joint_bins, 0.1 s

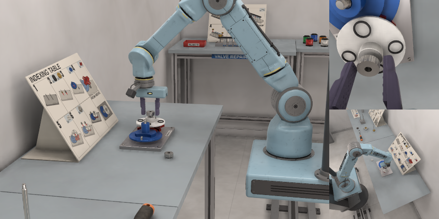R joints -13 29 -16 105 -3 54 68, 548 13 890, 0 1 -100, 100 -1 0, 38. Torso joints 431. Base. Camera 82 1655 1387, 23 -93 -28, -97 -23 -2

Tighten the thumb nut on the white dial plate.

134 126 139 129 121 126 94 134 128 128 128 128
